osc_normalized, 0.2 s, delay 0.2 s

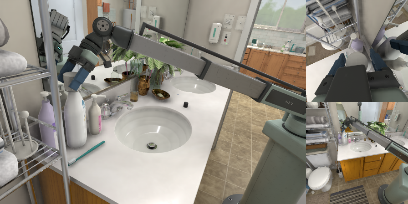R 1181 -118 245, 56 33 -76, 50 -86 -1, 76. Camera 1122 523 480, -33 -84 -43, -94 32 11

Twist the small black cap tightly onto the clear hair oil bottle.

[-0.230, -0.104, 0.098, 0.000, 0.000, 0.000, -0.62]
